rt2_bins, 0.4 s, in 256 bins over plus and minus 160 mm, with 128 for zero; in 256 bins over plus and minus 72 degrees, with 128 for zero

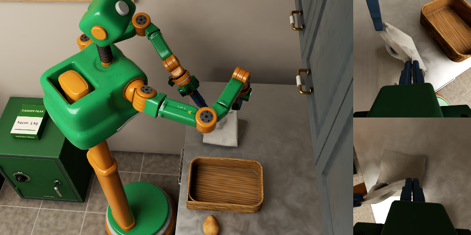R 409 -303 167, 15 15 -98, 49 -87 -6, 2. L 310 -225 161, 17 -65 -74, -95 -31 5, 3. Camera -345 -962 1394, 35 50 -79, 78 -63 -6

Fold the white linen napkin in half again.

0 139 139 167 129 126 128 252 141 139 167 136 127 129 255
